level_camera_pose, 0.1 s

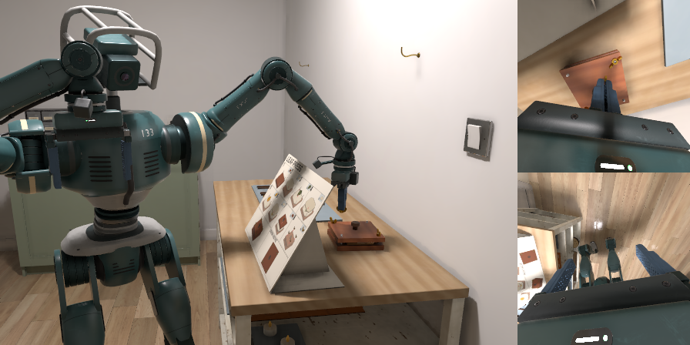R -304 182 729, 0 100 0, -85 0 -53, 110. L 267 403 1244, 0 100 0, 46 0 89, 2. Base. Camera 516, 0 23 97, 100 0 0
R424546432500600500415500447110 L567601561500600500546500589002 B500500500

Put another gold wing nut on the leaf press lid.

R424545432 L565601547500600500538500592000
